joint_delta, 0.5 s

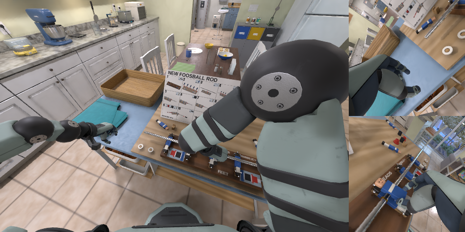R joints 147 -12 37 130 51 -34 131, 355 -189 916, 23 -9 -97, -33 -94 1, 9, tips 11 25 104, 14 55 105, 5 38 53, -8 36 47. L joints 155 71 27 128 48 4 -59, 438 288 936, -1 0 -100, -94 35 1, 21, tips 12 -16 104, 12 -63 105, 5 -37 63, -9 -34 55. Torso joints 681. Base. Camera 133 1 1413, 68 -2 -73, -2 -100 0

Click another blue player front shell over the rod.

R495498505498497500508491t506528488i503471486m500499501r500500500 L501501500501500500500501t500500500i500500500m500500500r500500499 B500500500
